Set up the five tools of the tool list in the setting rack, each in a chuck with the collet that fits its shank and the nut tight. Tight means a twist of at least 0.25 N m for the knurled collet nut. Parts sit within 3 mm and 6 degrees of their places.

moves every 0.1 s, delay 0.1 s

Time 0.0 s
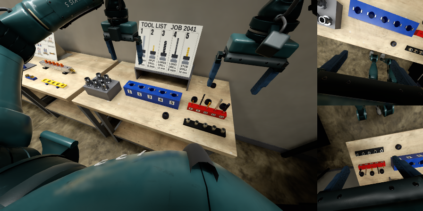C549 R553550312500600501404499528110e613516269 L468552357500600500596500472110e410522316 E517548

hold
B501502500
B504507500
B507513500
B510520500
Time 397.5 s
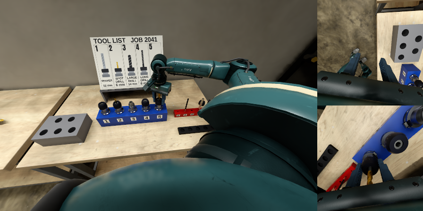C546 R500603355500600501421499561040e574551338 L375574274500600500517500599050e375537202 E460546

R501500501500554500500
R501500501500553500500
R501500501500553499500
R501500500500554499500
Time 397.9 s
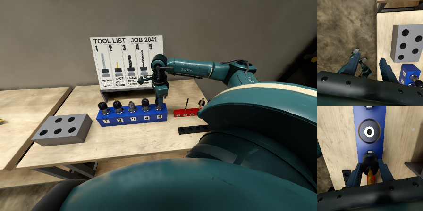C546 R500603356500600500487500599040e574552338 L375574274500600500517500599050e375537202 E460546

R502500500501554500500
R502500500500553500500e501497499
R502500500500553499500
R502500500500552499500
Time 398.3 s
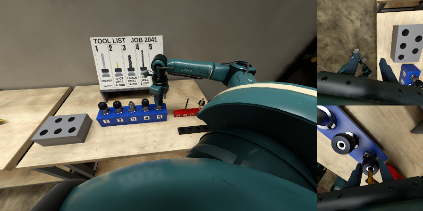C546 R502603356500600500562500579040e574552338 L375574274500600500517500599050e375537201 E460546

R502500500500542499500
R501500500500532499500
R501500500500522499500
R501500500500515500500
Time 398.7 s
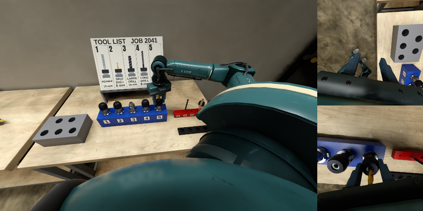C546 R502604355500600500595500532040e574554338 L375575274500600500517500599050e375538201 E460546

R501500500500512500500
R501500500500511500500
R501500500500511499500
R501500500500512499500
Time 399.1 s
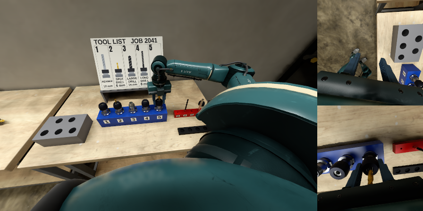C546 R502604355500600500599500515040e574554338 L375575274500600500517500599050e375538201 E460546

R501500500500512500500
R501500500500511500500
R501500500500511500500
R501500500500512499500
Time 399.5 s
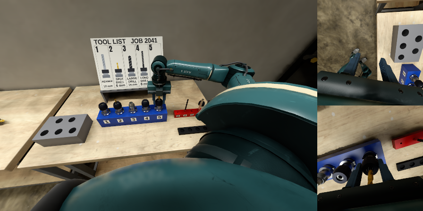C546 R502604355500600499600500498040e574554338 L375575274500600500517500599050e375538201 E460546

R501500500500512499500
R501500500500512500500
R501500500500512500500
R501500500500512500500
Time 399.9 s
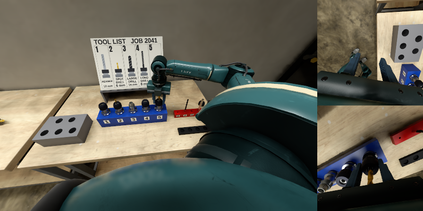C546 R502604354500600499598500480040e574554338 L375575274500600500517500599050e375538201 E460546

R501500500500512500500
R501500500500511500500
R501500500500509500500
R501500500500506499500
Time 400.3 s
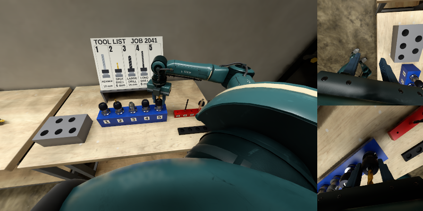C546 R502604354500600499594500466040e574554337 L375575274500600500517500599050e375538201 E460546

R501500500500505499500
R501500500500504500500
R501500500500504500500
R501500500500504500500
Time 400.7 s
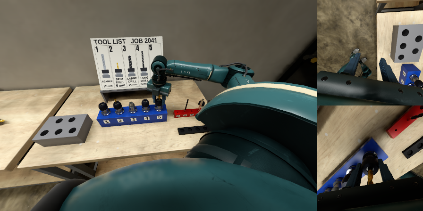C546 R502604354500600499591500459040e574554337 L375575274500600500517500599050e375538201 E460546

R501500500500505500500
R501500500500505500500
R500500500500504500500
R500500501500504500500
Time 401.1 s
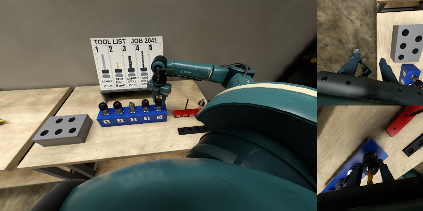C546 R502604354500600499588500453040e574555337 L375575274500600500517500599050e375538201 E460546

R500500501500505500500
R500500501500505500500
R500500500500504500500
R500500500500505500500
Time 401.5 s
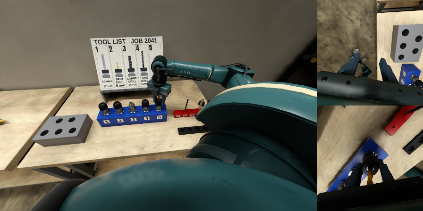C546 R502604354500600499586500449040e574555338 L375575274500600500517500599050e375538202 E460546

R500500500500505500500
R500500500500505500500
R500500500500504500500
R500500500500504500500
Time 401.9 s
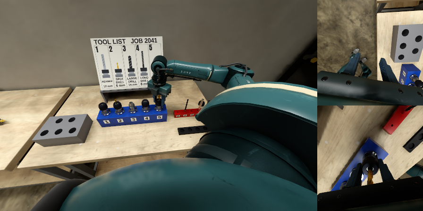C546 R502604354500600499583500444040e574555337 L375575274500600500517500599050e375538201 E460546

R500500500500505500500
R500500500500505500500
R500500500500505500500
R500500500500505500500
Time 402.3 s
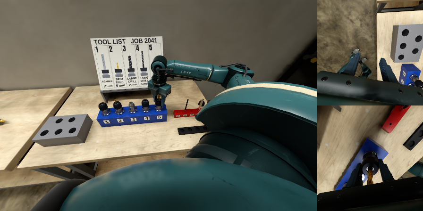C546 R502604354500600499579500439040e574555337 L375575274500600500517500599050e375538201 E460546

R500500500500505500500
R500500500500505500500
R500500500500505500500
R500500500500505500500
